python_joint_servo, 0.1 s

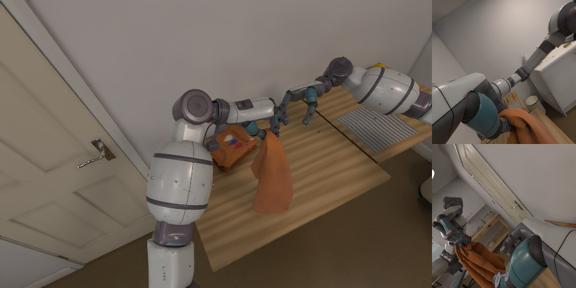R joints 87 27 -55 77 131 -70 13, 719 73 1163, -76 59 -27, 62 78 -3, 43, tips 22 26 153, 30 90 155, 6 90 154. L joints 87 56 -39 99 129 -80 -49, 640 210 1244, -2 -42 -91, 4 91 -42, 0, tips 24 -43 154, 30 -63 155, 11 -60 154. Torso joints 480. Base. Camera 264 429 1734, 64 -9 -77, -32 -93 -16
right.servo_j([1.516, 0.463, -0.956, 1.338, 2.280, -1.227, 0.230])
right.gripper.move(0.043)
right.move_thumb(0.022, 0.026, 0.153)
right.move_index(0.030, 0.090, 0.155)
right.move_middle(0.006, 0.090, 0.154)
left.servo_j([1.517, 0.974, -0.689, 1.733, 2.244, -1.405, -0.853])
left.gripper.move(0.000)
left.move_thumb(0.024, -0.043, 0.154)
left.move_index(0.030, -0.063, 0.155)
left.move_middle(0.011, -0.060, 0.154)
torso.move(0.480)
base.move(0.000, 0.000, 0.000)

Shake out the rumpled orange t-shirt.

right.servo_j([1.536, 0.383, -0.958, 1.230, 2.317, -1.345, 0.174])
right.move_thumb(0.022, 0.025, 0.154)
left.servo_j([1.533, 0.945, -0.696, 1.709, 2.282, -1.476, -0.900])
left.move_thumb(0.026, -0.084, 0.136)
left.move_index(0.028, -0.035, 0.142)
left.move_middle(0.007, -0.049, 0.148)
